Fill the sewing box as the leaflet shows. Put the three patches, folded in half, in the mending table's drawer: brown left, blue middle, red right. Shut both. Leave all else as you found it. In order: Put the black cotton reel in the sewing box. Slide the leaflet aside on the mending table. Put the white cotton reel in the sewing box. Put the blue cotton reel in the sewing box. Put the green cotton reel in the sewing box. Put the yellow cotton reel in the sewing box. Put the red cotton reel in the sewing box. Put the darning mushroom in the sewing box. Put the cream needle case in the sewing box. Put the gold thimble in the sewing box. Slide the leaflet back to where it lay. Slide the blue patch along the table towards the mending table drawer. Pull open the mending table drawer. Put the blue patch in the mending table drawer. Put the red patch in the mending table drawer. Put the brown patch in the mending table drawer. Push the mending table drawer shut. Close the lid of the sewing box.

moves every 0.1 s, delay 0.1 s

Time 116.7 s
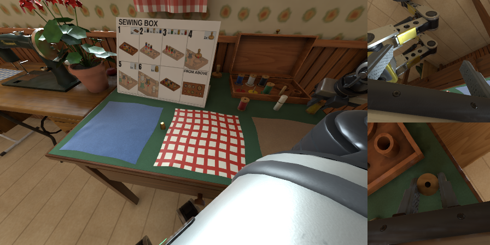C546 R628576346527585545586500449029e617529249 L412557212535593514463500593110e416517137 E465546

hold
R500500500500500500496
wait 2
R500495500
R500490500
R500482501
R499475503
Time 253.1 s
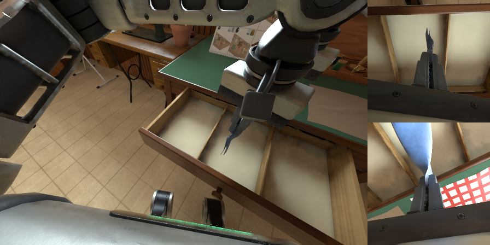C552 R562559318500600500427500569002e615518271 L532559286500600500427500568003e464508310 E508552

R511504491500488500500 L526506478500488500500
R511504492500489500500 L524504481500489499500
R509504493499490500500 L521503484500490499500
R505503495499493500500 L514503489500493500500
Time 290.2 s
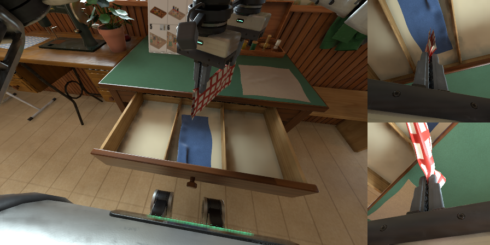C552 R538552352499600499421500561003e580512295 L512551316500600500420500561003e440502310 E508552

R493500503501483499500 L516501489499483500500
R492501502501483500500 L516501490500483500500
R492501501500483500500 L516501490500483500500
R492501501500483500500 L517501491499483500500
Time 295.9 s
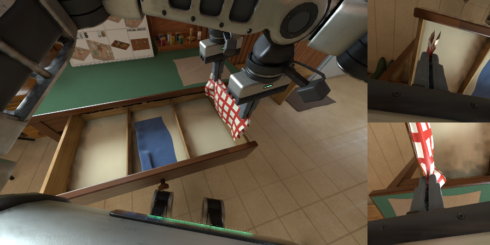C552 R530567350513599503405513472003e574518298 L543567307514599504405514472003e464503308 E508552

R506523502502500495500 L506524501501500495500e500508503
R503524502502500496500 L503524501501500496500
R501523501502500497500 L501524500501500496500
R499522499501500497500 L499523499501500497500
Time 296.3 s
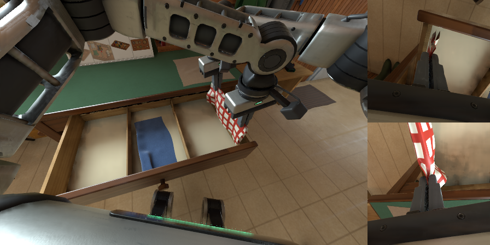C552 R533577351521598506406521472003e574523298 L545577307521598506406522472003e464508310 E508552

R493519498501500497500 L494520497500500497500
R488517497501500496500 L488517495501500496500
R485516497502500496500 L484515495501500496500
R483515497502500496500 L483515494501500496500
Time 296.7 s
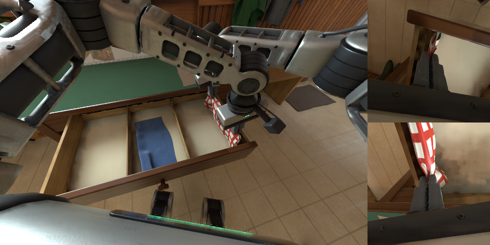C552 R530586349526596507408527472003e571526299 L543586306526596508408527473003e460511312 E508552

R483515496501500496500 L483515494501500496500
R482514495501500497500 L483514495501500496500
R482514495502500497500 L483515495500500496500e484503502
R482515496502500496500 L483515495500500496500
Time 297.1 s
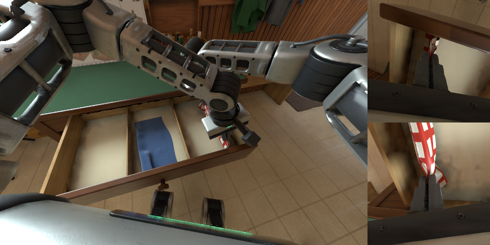C552 R523593347531595509409532473003e563530300 L535592304531595510409533473003e453513313 E508552

R482515496501500496500 L483515496501501497500
R482514496501500497500 L483515495501501497500
R482514495502500497500 L483515495501500497500
R482514495502500497500 L483514495501500497500
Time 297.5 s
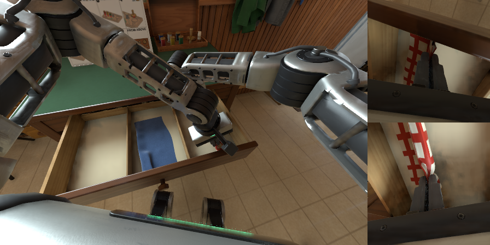C552 R515599345536593510411537473003e554533301 L528599302536593511411538474003e446516314 E508552

R485512496501500497500 L485512495500500497500
R489509497 L489510496500500498500
R493506498501500499500 L492507497500500499500
R496505499501500499500 L495504498500500499500
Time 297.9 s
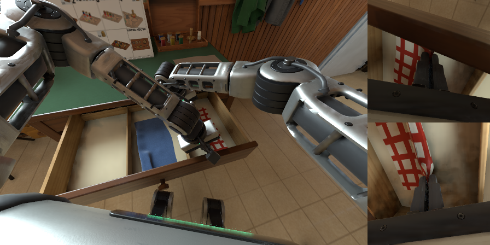C552 R508604343540591512413541474003e545537299 L521605300540591512413542474003e438521314 E508552

hold
hold
hold
R500500501500500500515 L500500500500500500515
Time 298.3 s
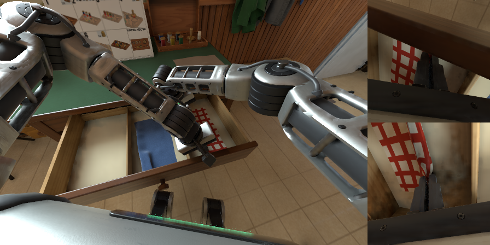C552 R507605343540591512413542474003e544537299 L520605300541591512413542474003e437522314 E508552

hold
hold
R500500499
R500500499500500500516 L500500501500500500516
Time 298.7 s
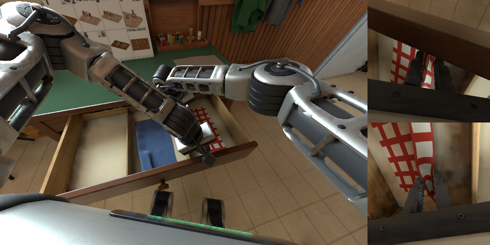C552 R507605343540591512413542474018e544538299 L520605300541591512413543475018e437522314 E508552

hold
R500499500
R499497500 L499497500
R497494499 L497494499
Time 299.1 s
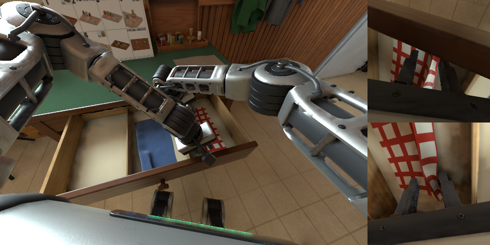C552 R507605343540591512413542474034e544537299 L520605300541591512413543475034e437522314 E508552

R495488499 L495488498e495488498
R493483499500500500505 L492482497500500500504e493482496
R491478497500500501500 L491478497500500502500
R491475496499500503510 L491475498499500503512
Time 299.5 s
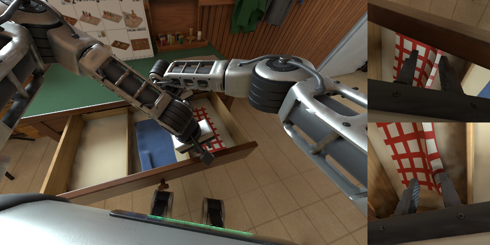C552 R505600343540591512413542474036e543535299 L518600299541591512413543474034e435517313 E508552

R494473497498500507500 L494474499498500507500
R497472499497500511508 L497474500497500511508
R498472500496500513500 L498473500496500513500
R497472499496500513508 L497473499496500513508
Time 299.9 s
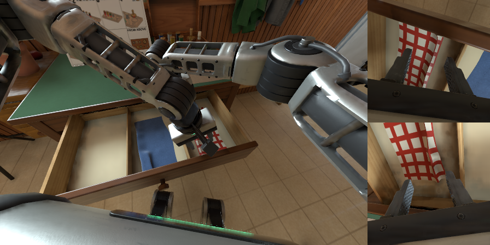C552 R502589341531595510409532473054e547529300 L515589299531594510409533473054e435506311 E508552

R497472499496500512500 L496473498496500513500
R497473500496500512506 L496473499496500513506
R497475500496500512500 L497475499497500512500
R498479499497500510500 L498478499497500510500e513487494
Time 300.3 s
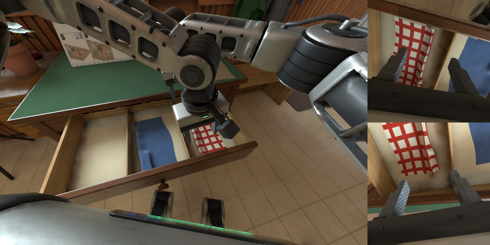C552 R501576341512599504405513472068e555524301 L513577298512599504405513472068e440498308 E508552

R499485500498500507500 L499484499498500507500
R499491500499500504500 L500490500499500504500
R499496500499500502500 L500496500499500502500
R499499500500500501505 L500499500499500501505
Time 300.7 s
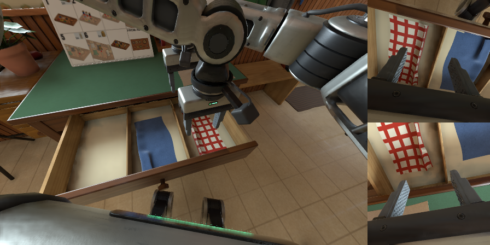C552 R500569341501600500404501471068e559522300 L513569298501600501404501472068e444494306 E508552

hold
L500500500500500500497
R501500500500500500497
hold
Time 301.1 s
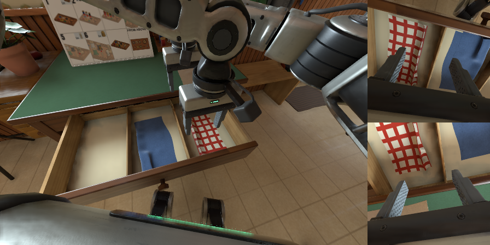C552 R500569341500600500404500471073e559522300 L513569298500600500404500472070e444494306 E508552

R500500500
hold
hold
R502500501500502500500 L498500500
R505500502500504500500 L494500500500501500504
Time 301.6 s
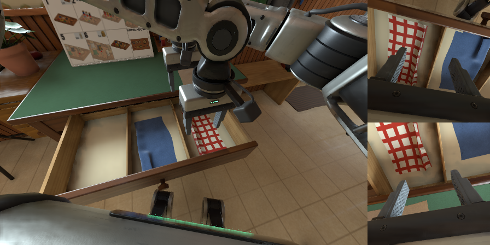C552 R500569341500600500404500472070e559522300 L513569298500600500404500472070e444494306 E508552

R510499505500508500500 L489499499500502500500
R514499507500511500500 L484498499500503500508
R518499509500514500500 L481498499500503500500
R520499509499516500500 L478498499500504500505
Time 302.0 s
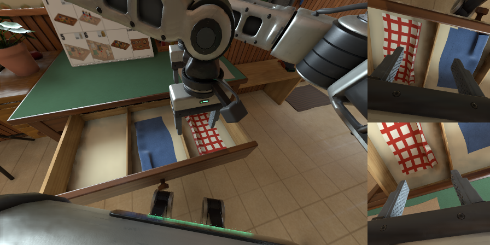C552 R505568343500600500401500485070e562522300 L507568297501600500403500475078e439494306 E508552

R521498510499517500500 L477498499500504500500
R521498510500516500500 L477497499500504500504
R522499511501516500500 L477497498500504501500
R522500510500517500500 L478497498500504501503e478497492
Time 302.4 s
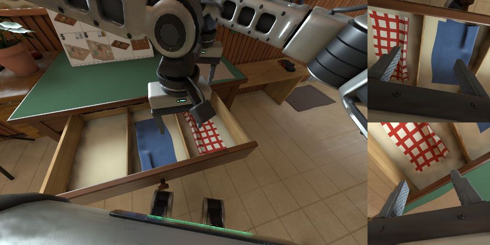C552 R514568348500600500400500510070e566522300 L497567297501600500402501481087e428494304 E508552

R520500509500517499500 L480498501501504500500
R519500507500516499500 L483498506502505500500
R517499504500516500500 L488499515503506501500
R516500502500516500500 L492499522504507501500
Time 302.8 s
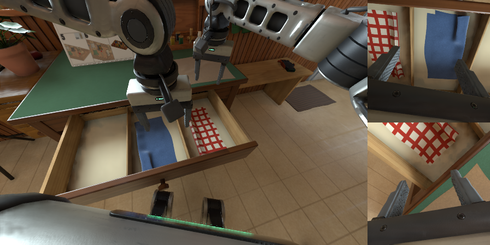C552 R523568352500600500406500535070e571522299 L489566298501600502401501488090e419495301 E508552

R515500500500516500500 L495499525504507501500
R514500500500516500500 L496498525505507501500
R514500500500517500500 L496498525505507500500
R514500499500517500500 L496498525505507500500
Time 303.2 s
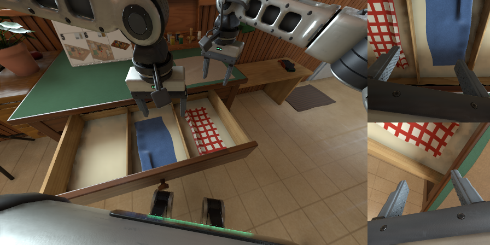C552 R529568352500600500418500557070e576522298 L487566309500600509400500499090e416497301 E508552

R514500499500516500500 L496499525505507500500
R514500500500516500500 L496499524505507500500
R514500500500516500500 L495498525505507499500e495502498
R515500500500516500500 L495498526506507499500e494501497
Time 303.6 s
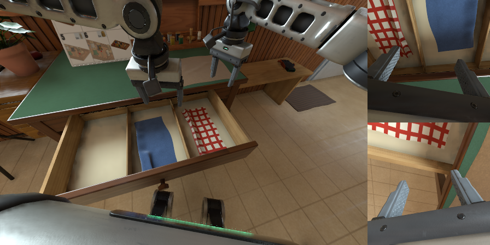C552 R535568352500600500435500576070e580522296 L485565320502599516400500510090e414499301 E508552

R515500500500517500500 L495498526506507499500
R515500499500517500500 L495499525505507499500
R514500499500516500500 L495498525505507499500
R514500500500516500500 L496498525505507499500
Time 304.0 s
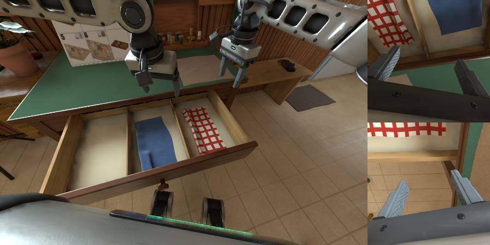C552 R542567351500600500456500590070e585522295 L482564331505597523402500521090e411500300 E508552

R513500500500516500500 L497499525505507499500
R512500500500515500500 L500500527505507499500
R508500500500512500500 L506502530506508498500e505504505
R503500500500510500500 L512505533506509498500e510505508
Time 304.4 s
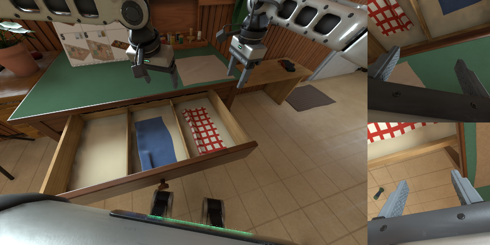C552 R548568352500600500480500598070e589522293 L482564345511595530406500533090e410504301 E508552

R501500500500508500500 L515507535506509498500e513508510
R500500500500507500500 L516507536506509497500e513511511
R500500500500508500500 L516507536506509497500e513511510
R500500500500508500500 L516507535506509497500e514512510
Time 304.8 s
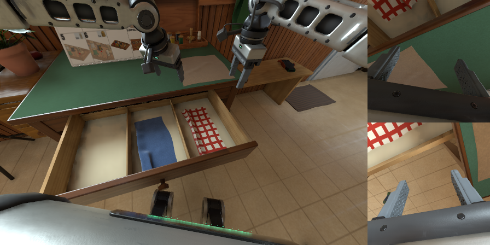C552 R548568352500600500493500600070e589522293 L489567361519591536411500546090e416508306 E508552

R500500500499507500500 L516507535506509496500e514513510
R499499501500507500500 L516506535506509496500
R499500501500508500500 L517506535505509496500
R500501500500508500500 L517507535505509496500
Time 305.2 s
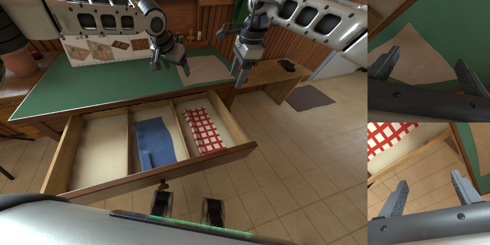C552 R548568352500600500504500600070e589522293 L496571376529587540419500558090e423515310 E508552

R500500500500507500500 L516508533505508496500
R501500500500505500500 L516510529504507497500
R501500500500503500500 L514513523503504498500
L511515517502502499500
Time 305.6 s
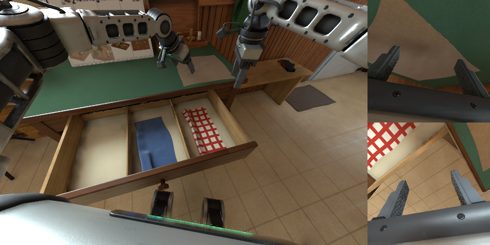C552 R548568352500600500512500599070e589522293 L501574388536584541425500566090e430521313 E508552

L508514511
L506511508
L504508505
L503505502
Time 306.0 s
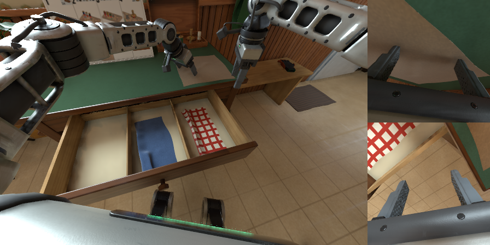C552 R548568352500600500513500599070e589522293 L505580393537583542426500567090e438527315 E508552

L501504501
R500501500
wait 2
L499504500
L496504498
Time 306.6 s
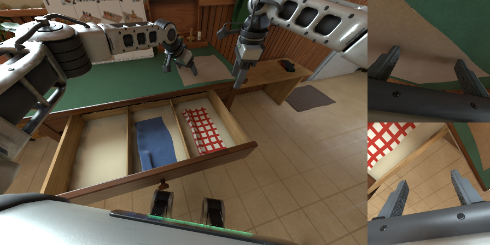C552 R548568352500600500513500599070e589523293 L505580393537583542426500567090e439527315 E508552

L492504495e489495498
L487505492
L483505489499500501500
L480505488
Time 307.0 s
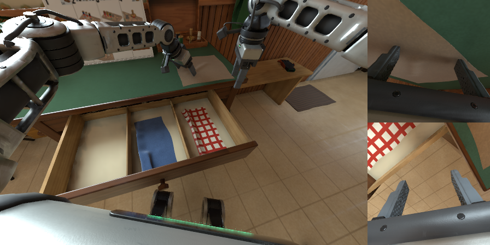C552 R548568352500600500513500599070e589522293 L502580391538582542425500567090e432525314 E508552

L479504488
L480504488
L480504489
L480503489
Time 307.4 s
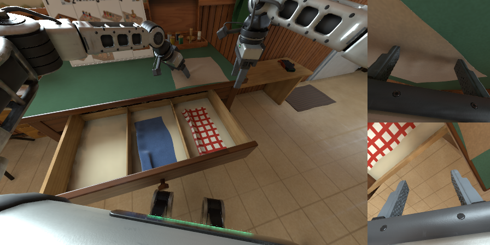C552 R548568352500600500513500599070e589522293 L495580387538582542426500567090e425524312 E508552

L480503488
L480504488
L481504488e482497492
L481504488e482496491
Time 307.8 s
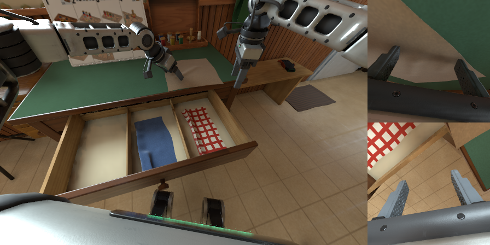C552 R548568352500600500513500599070e589522293 L487580382538582542426500567090e416523309 E508552

L480504487e481498490
L480504487e482498490
L480504488
L481504488
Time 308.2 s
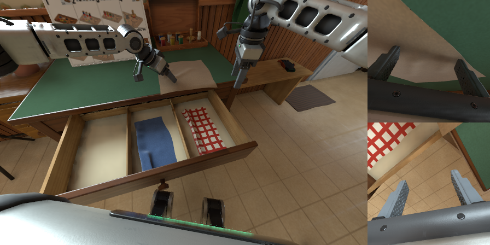C552 R548568352500600500513500599070e589522293 L479580377538582542426500567090e406522304 E508552

L485504490
L490504493
hold
L496504498
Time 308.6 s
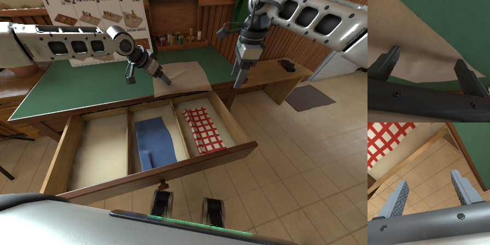C552 R548568352500600500513500599070e589522293 L475580374538582542425500567090e403522301 E508552

hold
hold
L495504497
L492504495
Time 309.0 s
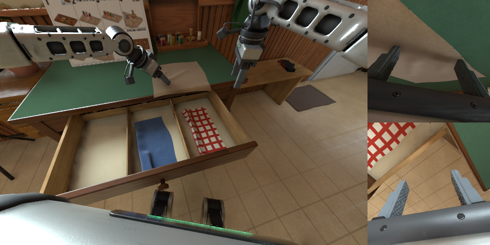C552 R548568352500600500513500599070e589522293 L474580374538582542426500567090e402522301 E508552

L487504492
L482504489
L480504487
L480504487
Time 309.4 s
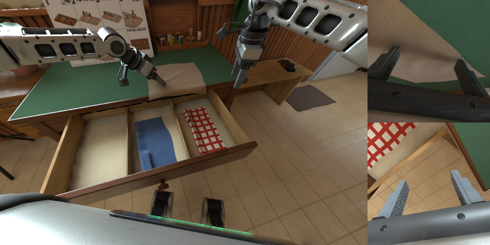C552 R548568352500600500513500599070e589522293 L469580370538582542426500567090e398522298 E508552

L480504488
L479504488
L479504488
L479504488
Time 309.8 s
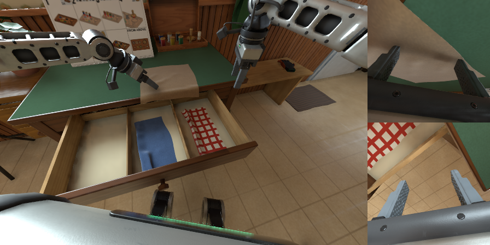C552 R548568352500600500513500599070e589522293 L461580366538582542425500567090e392523292 E508552

L479504487
L479503487
L481504488
L484504490
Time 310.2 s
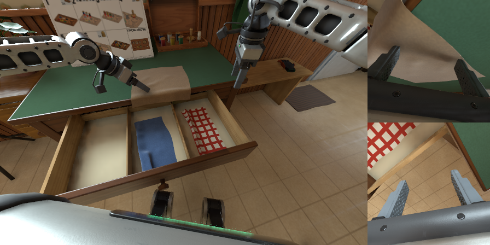C552 R548568352500600500513500599070e589522293 L453580361538582542425500567090e386524285 E508552

L488504492
L492504494
L495504496
hold
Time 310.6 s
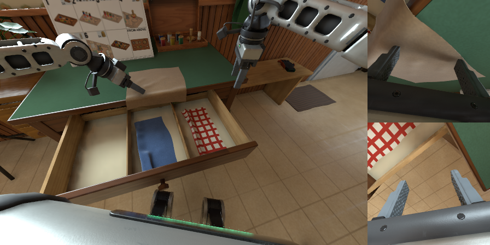C552 R548568352500600500513500599070e589522293 L450580359538582542425500567090e383525281 E508552

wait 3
R499500501 L498500498
R498500502 L499495498e499494498
R498501504 L501485498
R498501505 L504478499499502501503
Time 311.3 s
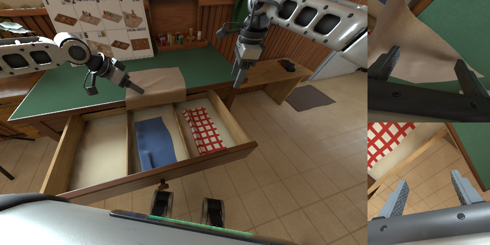C552 R548568352500600500513500599070e588522293 L449578358537583542425500567090e383523280 E508552

R497501505 L511483501497507503503
R497502504500501500500 L520492503495511505494
R499502504 L525497504495513506500
R499501504 L526499504495514507500
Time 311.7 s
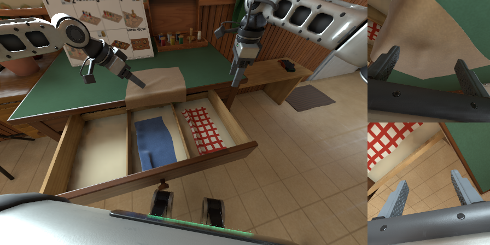C552 R547568354500600500513500599070e586522294 L456572359537587533434500575085e389520288 E508552

R498501504 L525500503495514507500
R498501503 L525500502495514507496
R498501503 L525500503496514507500e529491523
R498501504 L526499504496514508497
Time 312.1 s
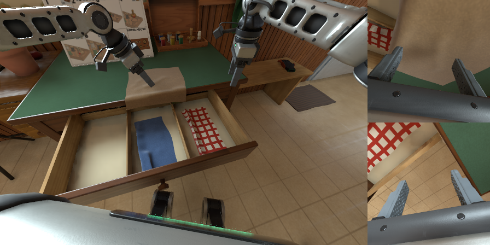C552 R546569356500600500514500599070e584522295 L467572360533593518452500588081e401517299 E508552

R498502504 L525499504497514508500
R498502504 L524500504497514508500
R498501503 L524499504498514508500
R498501504 L525499504498515508496
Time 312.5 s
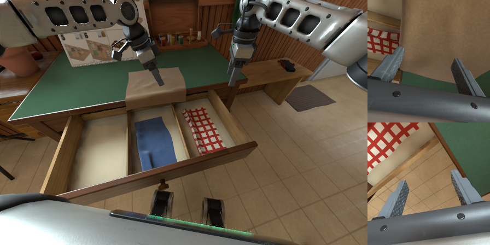C552 R545570357500600500513500599070e582523296 L476572362526596508469500595078e412516306 E508552

R498501504 L524499505498514508500
R498501504 L523499506499514509500
R499501504500501500500 L523498506500514509500
R498501504 L525498505500514508496
